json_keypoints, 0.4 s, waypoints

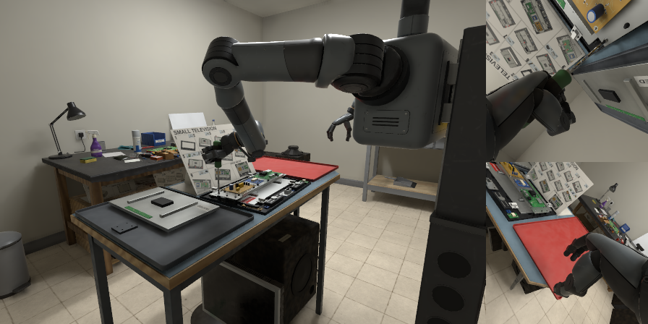R 469 -516 184, 0 0 -100, 84 54 0, 63, tips 16 7 123, 27 86 125, 6 86 125, -16 86 121. L 621 265 170, 33 92 -23, -83 39 39, 0, tips 23 -35 94, 25 -41 68, 6 -39 66, -13 -36 59. Base. Camera -164 803 370, 70 -68 -22, -70 -72 -1
{"right": {"points": [469.0, -516.2, 303.5, 434.4, -538.7, 183.5, 503.7, -493.7, 183.5], "thumb": [16.5, 7.1, 123.4], "index": [27.1, 86.0, 124.7], "middle": [5.6, 86.2, 124.8], "ring": [-16.1, 86.0, 121.2]}, "left": {"points": [581.6, 154.8, 196.7, 612.8, 268.7, 173.4, 629.5, 260.8, 165.7], "thumb": [22.8, -35.1, 94.2], "index": [24.5, -41.2, 68.0], "middle": [5.6, -39.0, 65.6], "ring": [-12.9, -36.3, 58.8]}, "base": [0.0, 0.0, 0.000]}

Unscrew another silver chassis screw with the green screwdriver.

{"right": {"points": [469.4, -515.9, 303.9, 435.1, -538.2, 183.9, 503.8, -493.5, 184.0], "thumb": [16.7, 7.7, 123.4], "index": [27.3, 85.3, 124.7], "middle": [5.6, 86.8, 124.6], "ring": [-16.3, 86.0, 121.2]}, "left": {"points": [597.7, 155.4, 194.1, 591.5, 273.6, 171.6, 609.9, 271.4, 164.0], "thumb": [22.7, -36.1, 93.7], "index": [24.4, -40.9, 66.2], "middle": [5.6, -43.1, 63.7], "ring": [-12.9, -40.4, 60.0]}}
